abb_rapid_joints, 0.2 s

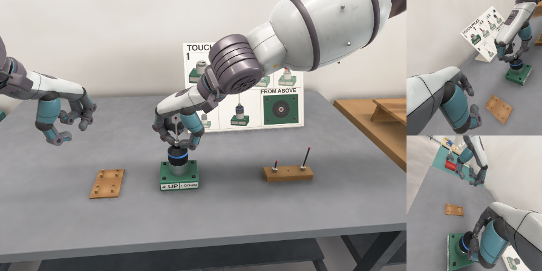R joints 127 27 -120 101 -120 37 -120, 758 54 968, 4 3 -100, 82 57 5, 4, tips 24 39 133, 27 71 136, 9 54 93. L joints 91 49 -61 84 86 -65 -19, 839 269 1014, 0 0 -100, -68 73 0, 13, tips 24 -35 133, 26 -82 136, 9 -55 93. Torso joints 477. Camera 298 224 1343, 72 -38 -58, -46 -89 1
T_ROB_R: MoveAbsJ [127.0,26.7,-120.2,101.5,-119.5,36.6,-119.8], vmax, fine, tool0;
T_ROB_R: g_MoveTo 3.5;
T_ROB_R: Set_thumb [24.1,38.7,133.3];
T_ROB_R: Set_index [27.2,71.3,135.7];
T_ROB_R: Set_middle [8.6,54.1,92.9];
T_ROB_L: MoveAbsJ [91.1,49.2,-61.2,83.6,86.0,-64.6,-19.3], vmax, fine, tool0;
T_ROB_L: g_MoveTo 13.0;
T_ROB_L: Set_thumb [24.2,-34.7,133.4];
T_ROB_L: Set_index [26.1,-81.5,135.7];
T_ROB_L: Set_middle [8.8,-54.6,92.8];
Set_torso [477.5];

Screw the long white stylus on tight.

T_ROB_R: MoveAbsJ [127.0,26.8,-120.2,101.6,-119.7,36.6,-119.7], vmax, fine, tool0;
T_ROB_R: g_MoveTo 0.0;
T_ROB_R: Set_thumb [25.6,51.6,128.2];
T_ROB_R: Set_index [28.8,61.1,129.5];
T_ROB_R: Set_middle [8.6,53.1,88.9];
T_ROB_L: MoveAbsJ [91.1,49.2,-61.2,83.7,86.0,-64.6,-19.3], vmax, fine, tool0;
T_ROB_L: Set_thumb [24.3,-34.0,133.8];
T_ROB_L: Set_middle [8.0,-54.8,92.8];
